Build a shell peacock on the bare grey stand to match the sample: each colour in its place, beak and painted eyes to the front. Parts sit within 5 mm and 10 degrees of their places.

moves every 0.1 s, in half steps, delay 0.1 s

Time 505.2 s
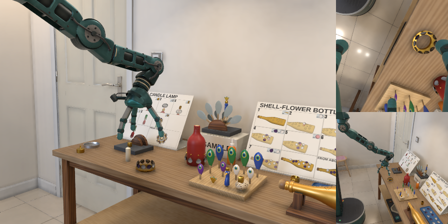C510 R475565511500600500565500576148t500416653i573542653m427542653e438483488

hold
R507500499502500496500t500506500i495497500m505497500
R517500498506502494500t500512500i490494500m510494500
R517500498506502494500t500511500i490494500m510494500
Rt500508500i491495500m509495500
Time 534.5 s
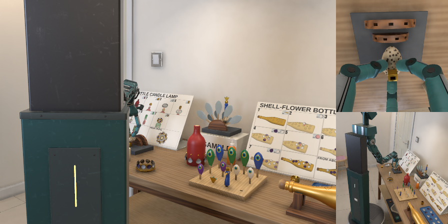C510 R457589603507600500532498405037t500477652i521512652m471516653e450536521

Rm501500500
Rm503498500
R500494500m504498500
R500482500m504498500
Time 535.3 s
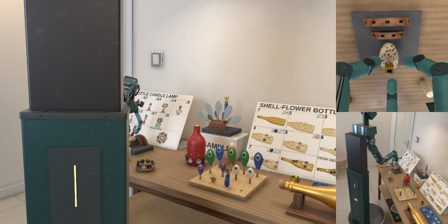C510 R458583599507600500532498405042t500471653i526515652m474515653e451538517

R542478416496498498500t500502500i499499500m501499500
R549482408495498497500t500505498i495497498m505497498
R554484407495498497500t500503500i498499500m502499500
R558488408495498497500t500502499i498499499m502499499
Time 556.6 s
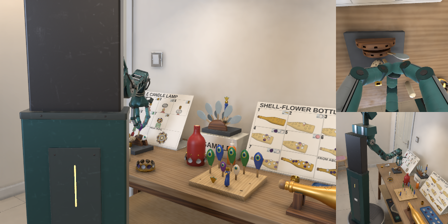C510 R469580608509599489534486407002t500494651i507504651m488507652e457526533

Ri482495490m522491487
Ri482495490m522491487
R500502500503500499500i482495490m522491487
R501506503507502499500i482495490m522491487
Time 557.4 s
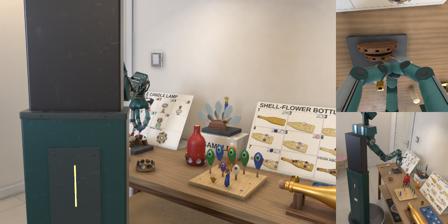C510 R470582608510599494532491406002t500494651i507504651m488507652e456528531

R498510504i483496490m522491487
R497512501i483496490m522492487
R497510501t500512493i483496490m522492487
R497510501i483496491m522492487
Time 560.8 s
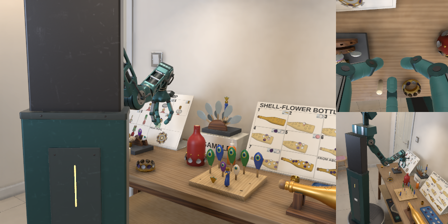C510 R498568585503600499535498406034t500475652i522513652m478513653e471535516

R575462427502498505500
R574464424502500505500
R573468423502500505500
R572472420502498505500
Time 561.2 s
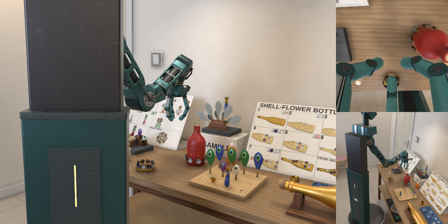C510 R514560568499600502536502407034t500475652i522513652m478513653e481534509

R575476422504498505500
R579482424505502503500
R581492425506504501500
R582502426507506499500
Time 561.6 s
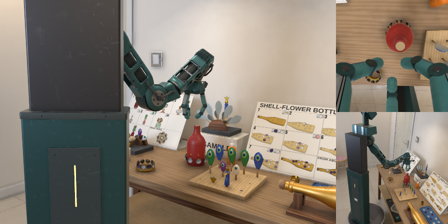C510 R531555551496600506535507407034t500475652i522513652m478513653e491532501

R579516424507504499500
R571530422504502500500
R560542421
R551552421499500502500
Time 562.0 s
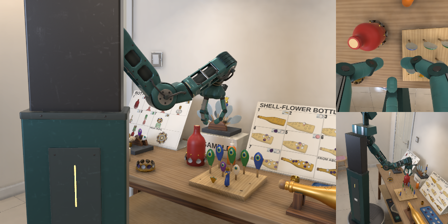C510 R547560534496599511533512406034t500475652i522513652m478513653e497530491

R537564422497496505500
R520572424496490507500
R510574438496490507500
R509574457497494505500
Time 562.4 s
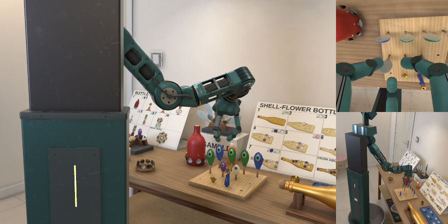C510 R553575517491599510537512408034t500475652i522513652m478513653e501528484

R508560477
R503542490
R501522498
hold
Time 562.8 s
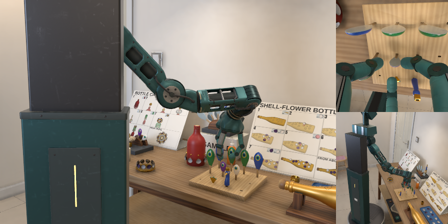C510 R555586512489599509538512408034t500475652i522513652m478513653e502527483

hold
hold
R500502500
R500508500
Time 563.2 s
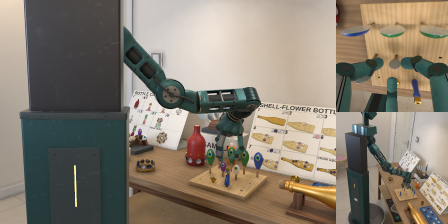C510 R555587512489599508538512408034t500475652i522513652m478513653e502527483

R500514500500498500500
R500524500
R501534498
R501530498
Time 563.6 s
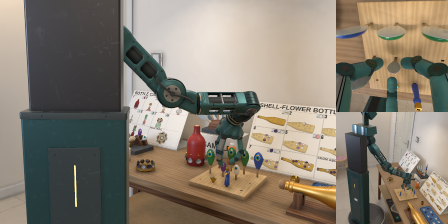C510 R555592512489599508539512409034t500475652i522513652m478513653e503526483

R500520500
hold
hold
hold
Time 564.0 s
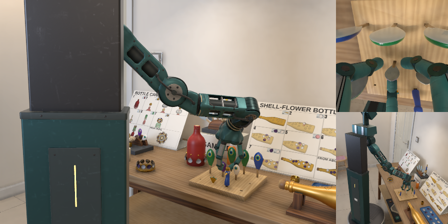C510 R555595512489599508539512409034t500475652i522513652m478513653e504525483

Rt500503500i498499500m503498500
Rt500505500i496498500m505497500
hold
Rt500505500i496498500m505497500
Rt500505500i496498500m505497500
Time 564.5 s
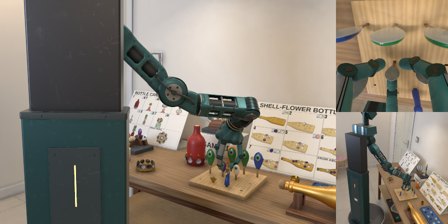C510 R555595512489599508539512409025t500480652i519511652m482510653e504525483

Rt500505500i496498500m505497499
Rt500505500i496498500m505497499
Rt500505500i496498500m505497500
Rt500505500i496498500m501500500
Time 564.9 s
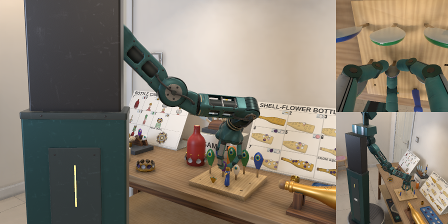C510 R555595512489599508539512409013t500486652i514508652m487507653e504525483

R500500500t500501500i496498500m499500500
Rt500499500i496498500
Ri496498500m500500499
Ri496497500
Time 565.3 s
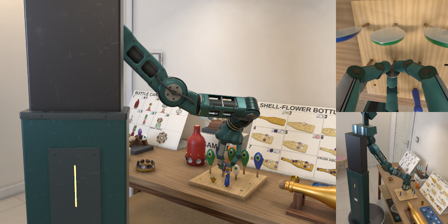C510 R555595512489599508539512409010t500487653i510506653m486508653e504525483

Rt500501499i499500499m502499499
Rt500507497i493496496m509495496
R500498500t500512494i487492491m516491491
R500488500t500514493i482490488m520489488
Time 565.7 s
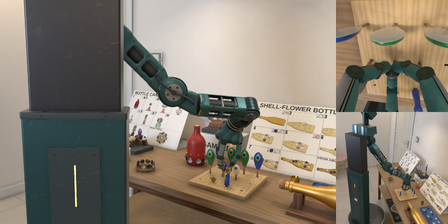C510 R555595512489599508539512409005t500490651i507504652m488507652e504525483

R500474500t500511494
R496450500m520489488
R494432503
R493426510499504497500
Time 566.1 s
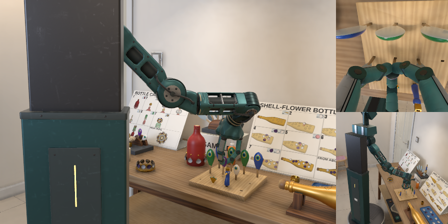C510 R554586512489599509539512409002t500493650i506504651m488507652e502527483

R490426519501510494500i484491489
R480428533504514488500
R469432545508516486500
R448440551508512489500
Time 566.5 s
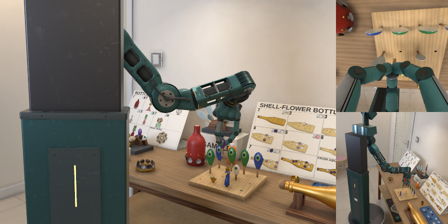C510 R552570518497599511533511406002t500493650i506504651m488507652e495533484

R427448556506508494500
R415462557504504497500i483492489m520490488
R408476558t500509495i483492489m520490487
R403486555499498502500i483492489m520490487
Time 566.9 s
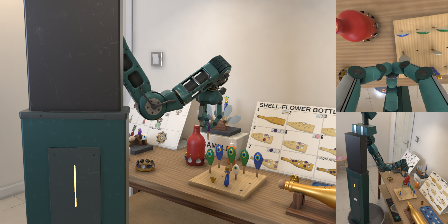C510 R536560530503599514528513405002t500493650i506504651m488507652e483539488

R401494549495496502500i483492489m520490488
R400502547492494502500i483493489m520490488
R399510548489492503500i483493489m520490488
R400516547486492504500i483493489m520490488
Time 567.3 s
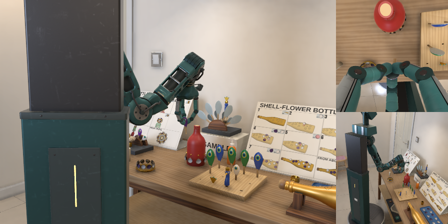C510 R514560541502600510531509405002t500493650i506504651m488507652e472543493

R403520546484492505500i483493489m520490488
R410520554486494501500i483493489m520490488
R416520564489496499500i483493489m520490488
R424520575494500499500i483493489m520491488
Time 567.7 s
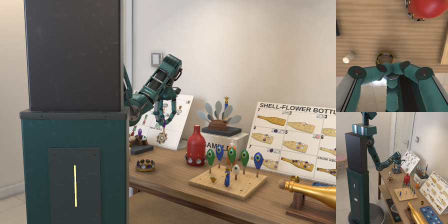C510 R493564552501600498536498407002t500493650i506504651m488507652e463544498

R431518583496502498500i483494489m520491487
R435518588497500496500i483494489m521491487
R440518592497500496500i483494489m521491487
R443516594497502496500i483494489m520491487
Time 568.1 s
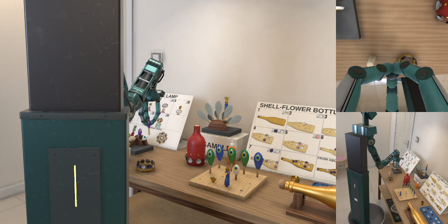C510 R478568571503600494536493407002t500493650i506503651m488507652e459542508

R447514596498502495500i483494489m521491487
R450514598i483494489m521491487
R453512602499500497500i483495489m521491487
R457514602499502497500i483495489m521491487
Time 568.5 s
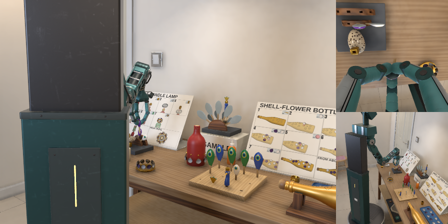C510 R467572592506599491535489407002t500493650i506503651m488507652e455534523

R463516600499502497500i483495489m521491487
R473522590500500496500i483495489m521491487
R481526574i483495489m521491487
R491526543i483495489m521491487
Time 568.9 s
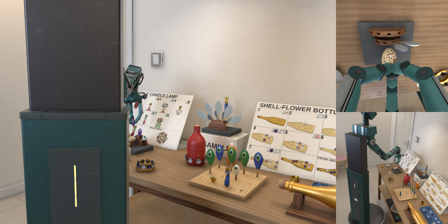C510 R459576612509599488534486407002t500493650i506503651m488507652e452521539

R502522517502502501500i483495490m521491487
R505514503i483496490m521491487
Rt500508496i483496490m521491487
Ri483496490m521491487
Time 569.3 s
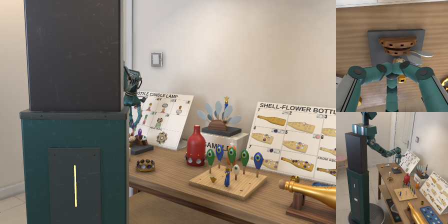C510 R459580616508599488533486407002t500493650i506503651m488507652e452519541

Ri483496490m521491487
Ri483496490m522491487
Ri483496490m522491487
R502502501502500496500i483496490m522491487
R503506504503498495500i483496490m522491487
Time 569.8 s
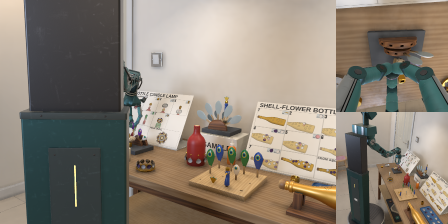C510 R459580616509599489533487407002t500493650i506503651m488507652e452519540

R504508505504498493500i483496490m522491487
R504508505i483496490m522492487
R502510501500500496500i483496490m522492487
R503510499i482496490m522492486
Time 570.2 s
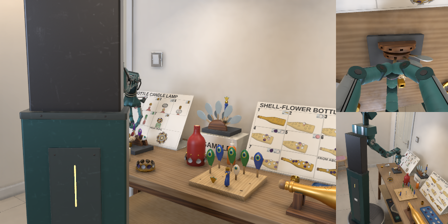C510 R460582617513599491533487407002t500493650i506503651m488507652e451519540

R502512496500500500500i482496490m522492486
R504510497t500507496i482497490m522492486
R504510497i482497490m522492486
R503510499i482497490m522492486
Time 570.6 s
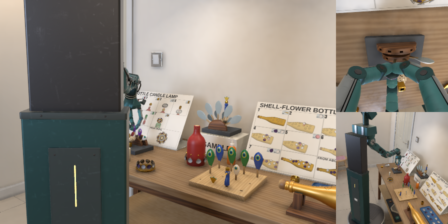C510 R461584617513599491533487407002t500493650i506503651m488507652e452520540

R501512498i482497489m522492486
R501510498i482497489m522492486
R502508496i482497490m522492487
Ri482497490m522492486
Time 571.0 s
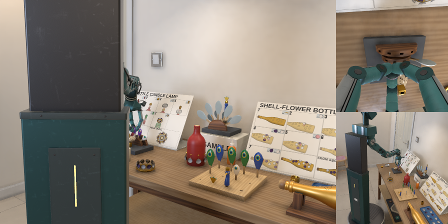C510 R461586616513599491533487407002t500493650i506503651m488507652e452520540

R500500500i482497490m522492486
Ri482497490m522492486
Rt500505497i487496492m518493489
Rt500502499i494499498m507497497
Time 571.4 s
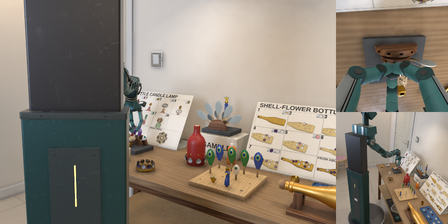C510 R461587616513599491533487407002t500493650i506503651m488507652e452520540

Rt500499500i501500500m499500500
Rt500499500
Rt500498500i502501500m499500500
Rt500498500m499500500
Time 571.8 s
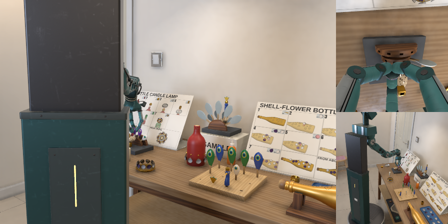C510 R461587616513599491533487407006t500491651i507504651m486508652e452520540

Rt500494500i506503500m496502499
Rt500489501i511507500m491505499
Rt500490501i510506501m493504500
Rt500493501i507504501m497502501
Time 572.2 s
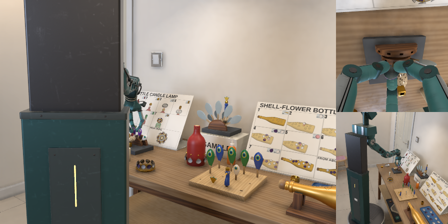C510 R461587616513599491533487407022t500482651i515509651m480511651e452520540

Rm501500501
R500490500
R501478498
R511468488
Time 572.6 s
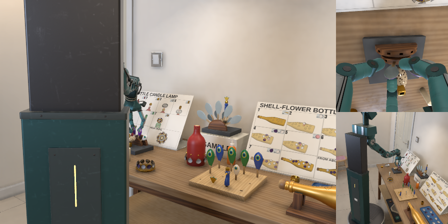C510 R461585616513599491533487407029t500477652i519511652m480512653e452520539

R526460473
R544454455501500503500
R560454439t500497501i503501501m498501500
R567458429501498503500
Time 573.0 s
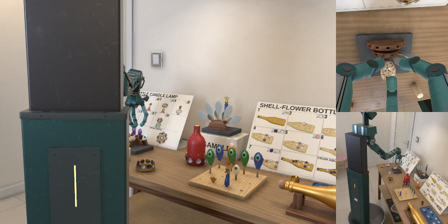C510 R468576609513599492533488406029t500477652i520511652m480512653e456528531

R570460428501498503500t500498500i502501500
R571462427
R572466425498500504500
R572468425500498504500
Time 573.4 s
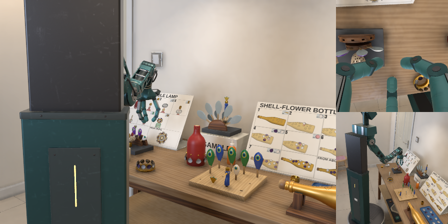C510 R483567593511599493534490407034t500475652i522513652m478513653e463534521

R573470426
R574472424501498503500
R574474424
R574478424498500504500
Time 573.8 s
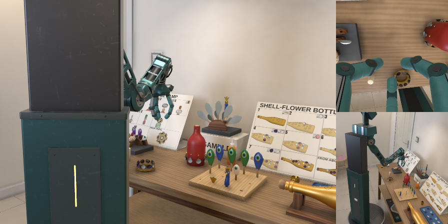C510 R498561576509600495536493407034t500475652i522513652m478513653e470536513

R574480424500500504500
R580482427504500502500
R582486430504502500500
R584490436507504499500
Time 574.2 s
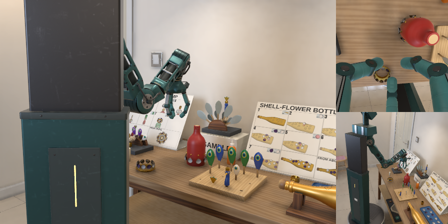C510 R515557559507600498536495407034t500475652i522513652m478513653e479536506

R587494438508504498500
R586500437506504497500
R585506434505504496500
R580516431
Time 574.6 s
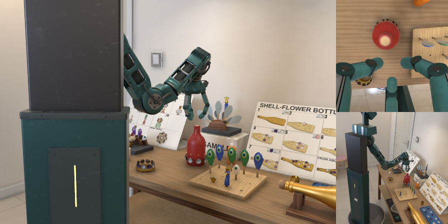C510 R534556545508600503533500406034t500475652i522513652m478513653e488534498

R575524427
R569532426
R564538426497498501500
R556546424495496504500
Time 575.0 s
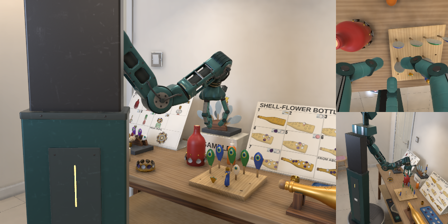C510 R550562529508600504533501406034t500475652i522513652m478513653e495532491

R550552423494494506500
R539558426495492509500
R533558434495490509500
R531560446497494505500
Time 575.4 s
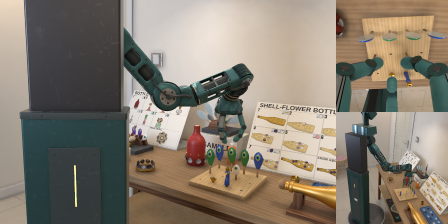C510 R560574512502600501538500407034t500475652i522513652m478513653e502527484

R530558461499498502500
R519546476
R510532490
R502516496
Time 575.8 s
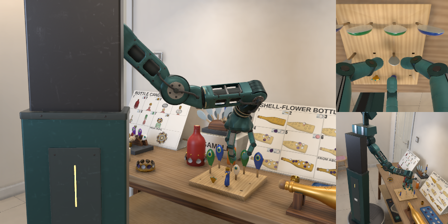C510 R565585505500600500540500408034t500475652i522513652m478513653e506523482

hold
hold
R499506502
R499516502
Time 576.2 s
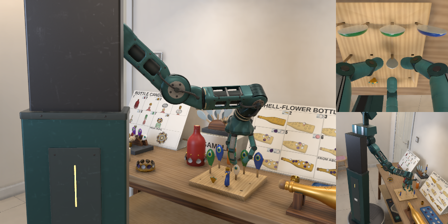C510 R565587505500600500540500408034t500475652i522513652m478513653e506523482

R502528501
R500534500
R500530500
R500520500
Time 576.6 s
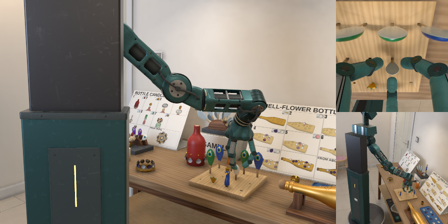C510 R565593505500600500540500408034t500475652i522513652m478513653e508522482

R500508500
hold
hold
Rt500505500i496498500m505497500
hold
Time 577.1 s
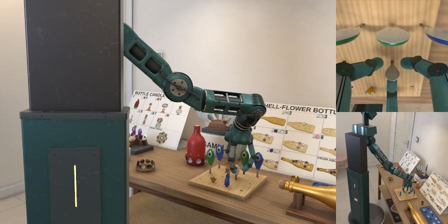C510 R565595505500600500540500408034t500475652i522513652m478513653e508522482

Rt500505500i496498500m505497500
Rt500505500i496498500m505497500
Rt500505500i496498500m505497500
Rt500505500i496498500m505497500
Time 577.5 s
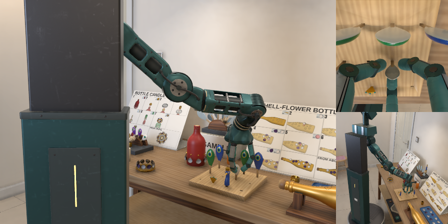C510 R565595505500600500540500408020t500482652i517510652m484509653e508522482

Rt500505500i496498500m505497500
Rt500505500i496498500m503498499
Rt500505500i496498500m500500499
Rt500499500i496498500m500500499
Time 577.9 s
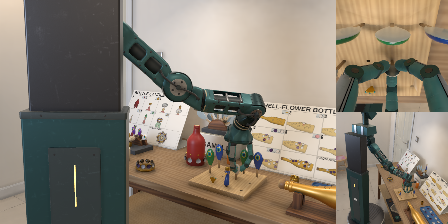C510 R565594505500600500540500408011t500488653i512507652m488507653e508522482

Rt500499500i496497500
Ri495497500
Rt500503499i497498498m504498498
Rt500509496i491495494m511494494
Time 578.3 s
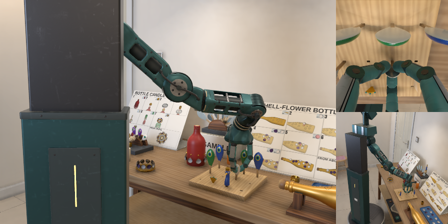C510 R565595505500600500540500408009t500487653i509505653m486508653e508522482

Rt500513493i485491489m518490489
R500494500t500513493i483490488m520489488
R500484500t500511494
R497466501
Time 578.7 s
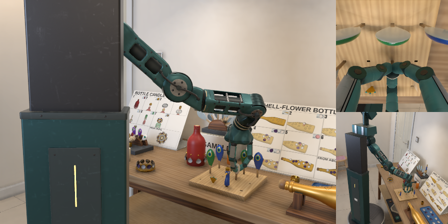C510 R565594505500600500540500408002t500493650i506504651m488507652e507522482

R492444502
R480432508497502496500i485492490m520489488
R464436513495502493500
R457444520495504488500
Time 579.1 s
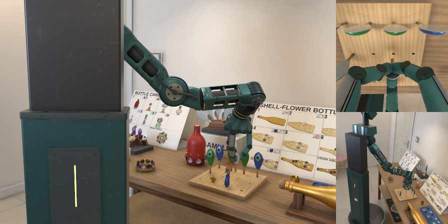C510 R562581506503600499539498408002t500493650i506504651m488507652e500529483

R462450529498510483500
R455454537500512479500
R439454547499512477500t500509495i484492490m520489488
R422458554498510478500i484492490m520490488
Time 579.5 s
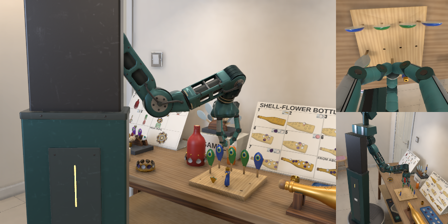C510 R553570513517599496532491406002t500493650i506504651m488507652e487538486

R409466556496506482500i484493490
R404474553494502486500i484493490m520490488
R403482550493500487500i484493490m520490488
R402492548492500489500i484493490m520490487
